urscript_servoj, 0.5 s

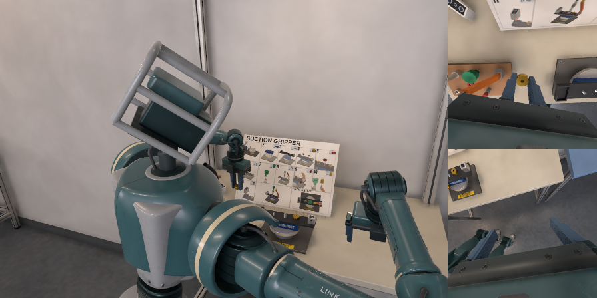R joints 82 82 -64 127 -87 83 18, 398 -300 1103, 34 18 -92, 47 -88 1, 110. L joints 89 61 -97 95 -91 82 48, 475 342 958, 0 0 -100, 24 -97 1, 24. Torso joints 440. Base. Camera -257 -634 1644, 52 76 -39, 81 -59 -6
servoj([1.4287, 1.4237, -1.1184, 2.2181, -1.5252, 1.4551, 0.3149]) # right
rq_move(0) # right
servoj([1.5521, 1.0694, -1.6986, 1.6552, -1.5898, 1.4232, 0.8341]) # left
rq_move(200) # left
set_torso([0.440])
set_base([0.000, 0.000, 0.0000])

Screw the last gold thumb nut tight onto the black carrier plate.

servoj([1.4287, 1.4239, -1.1184, 2.2174, -1.5248, 1.4543, 0.3142]) # right
servoj([1.5448, 0.8421, -1.6583, 1.6709, -1.5961, 1.4686, 1.8509]) # left
rq_move(255) # left
